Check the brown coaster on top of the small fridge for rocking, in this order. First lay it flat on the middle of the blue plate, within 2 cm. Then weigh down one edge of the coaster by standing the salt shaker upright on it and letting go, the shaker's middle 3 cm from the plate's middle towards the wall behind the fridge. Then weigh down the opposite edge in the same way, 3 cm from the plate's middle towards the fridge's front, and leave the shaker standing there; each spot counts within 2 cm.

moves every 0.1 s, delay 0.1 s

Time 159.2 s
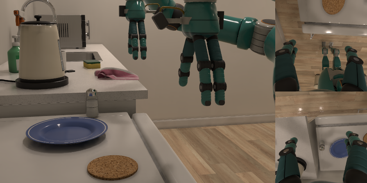C512 R498525487500600500518500402126t500425646i512574647m488574647e534500544 L526532391500600500482500598126t500575645i512426647m488426647e573502340

hold
L497501501
L492503502500501502500t500499500i500501500m500501500e498499502
L484508503500503504500t500497501i500502501m500502501e498494503
L476512504499504505500t500493503i500505502m500505502e497491504
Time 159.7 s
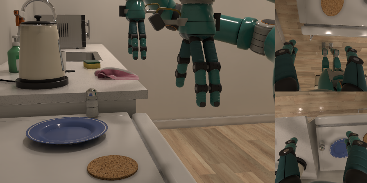C512 R498525487500600500518500402126t500425646i512574647m488574647e534500544 L523534392497600500484500599126t500574646i512427647m488427647e572501341

L469516505499506507500t500498501i500502501m500502501e494495507
L464520505499507509500t500492502i500506502m500506502e491505508
L462523506499508511500t500501499i500498499m500498499e491511507
L462525506499508512500t500493502i500505502m500505502
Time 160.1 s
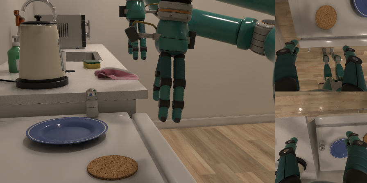C512 R498526487500600500518500402126t500425646i512574647m488574647e534500544 L507542394485599499494500600120t500567648i512431648m488431648e569502345

L465525506499509513500t500502497i500500498m500500498
L470527505499509513500t500500498
L475524504499509512500t500501498i500500498m500500498
L482522503499508511500
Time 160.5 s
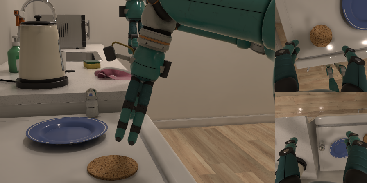C512 R498525487500600500518500402126t500425646i512574647m488574647e534499544 L493553397468595501508502600119t500568646i512432647m488432647e566509346

L487518502499507510500t500492501i500505501m500505501
L491515501499506509500t500498500i500503500m500503500
L495511500499504507500t500495501i500505501m500505501
L498508500500503504500t500489502i500509502m500509502
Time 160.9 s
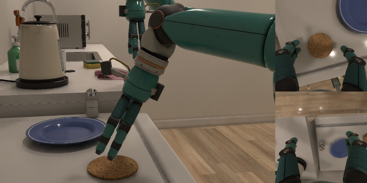C512 R498525487500600500518500402126t500425646i512574647m488574647e534499544 L489559397456590502516505599111t500563646i512436647m488436647e568513344

L499504500t500499500i500501500m500501500
Lt500495501i500505501m500505501
L500500500t500508498i500496498m500496498
hold
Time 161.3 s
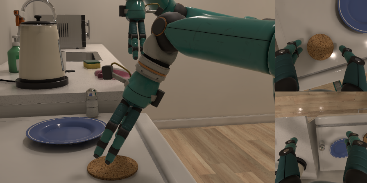C512 R498525487500600500518500402126t500425646i512574647m488574647e534499544 L489560397455589503517505598102t500559647i512440648m488440648e568514343

hold
L500501500t500506499i500494499m500494499
L499503499499500501500
L499505499
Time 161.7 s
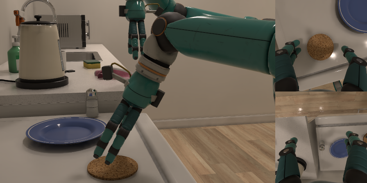C512 R498525487500600500518500402126t500425646i512574647m488574647e534499544 L488561397455589503517506598117t500568646i512434646m488434646e568514343

L499506500i500499500m500499500
L499506500
L498505499
L498505499
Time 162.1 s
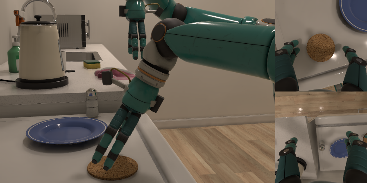C512 R498525487500600500518500402126t500425646i512574647m488574647e534499544 L488563397454589503517506598119t500569646i512433646m488433646e568515344

L499506499
L499506499
L500505500
L500505500
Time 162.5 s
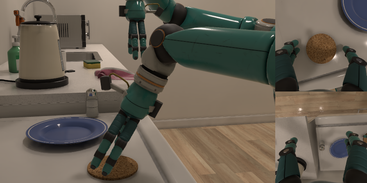C512 R498525487500600500518500402126t500425646i512574647m488574647e534499544 L488566397454589503517506598119t500569646i512433646m488433646e568517344

L500505500
L500504500
L500504500
L500503500
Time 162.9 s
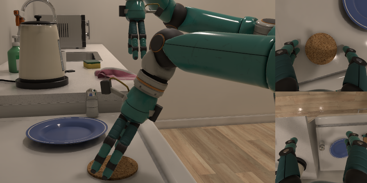C512 R498525487500600500518500402126t500425646i512574647m488574647e534499544 L488568397454589503517506598119t500569646i512433646m488433646e568518344

L500502500
L500502500
hold
L500501500
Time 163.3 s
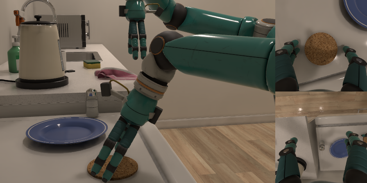C512 R498525487500600500518500402126t500425646i512574647m488574647e534499544 L488568397454589503517506598119t500569646i512433646m488433646e568518344

L500501500
hold
L500501500
L500502500
hold
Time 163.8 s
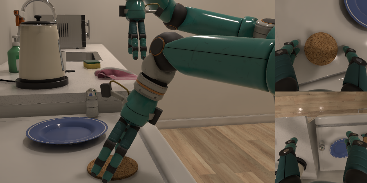C512 R498525487500600500518500402126t500425646i512574647m488574647e534499544 L487569397454589503517506598119t500569646i512433646m488433646e568518344

L500501500
L500501500
hold
L500502500
hold
L500500500
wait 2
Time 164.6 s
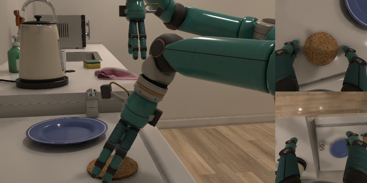C512 R498525487500600500518500402126t500425646i512574647m488574647e534499544 L488569397454589503517506598119t500569646i512433646m488433646e568519343

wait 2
Lt500499500
Lt500493500i500506500m500506500
Lt500487500i500513500m500513500
hold
Lt500492500i500505500m500505500
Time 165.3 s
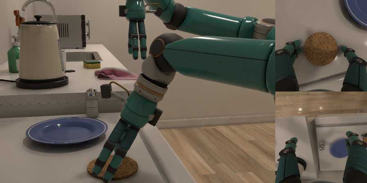C512 R498525487500600500518500402126t500425646i512574647m488574647e534499544 L488569397454589503517506598099t500559645i512443646m488443646e568518344

Lt500495500i500505500m500505500
Lt500504501i500503501m500503501
Lt500500501i500507500m500507500
Lt500498500i500507500m500507500
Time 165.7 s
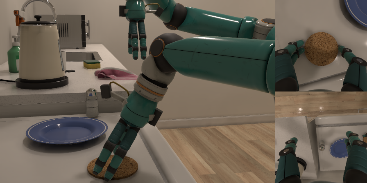C512 R498525487500600500518500402126t500425646i512574647m488574647e534499544 L487569397454589503517506598094t500558646i512447647m488447647e568518343

Lt500496500i500505500
Lt500494500i500506500m500507500
hold
Lt500496500i500503500
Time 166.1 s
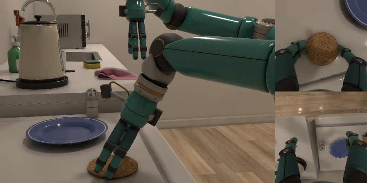C512 R498525487500600500518500402126t500425646i512574647m488574647e534499544 L488569397454589503517506598085t500555646i512455647m488451646e568518344

Li500502500
Lt500496500i500503500m500506500
Lt500494500i500504500m500507500
Lt500493500i500505500m500508500
Lt500493500i500504500m500509500
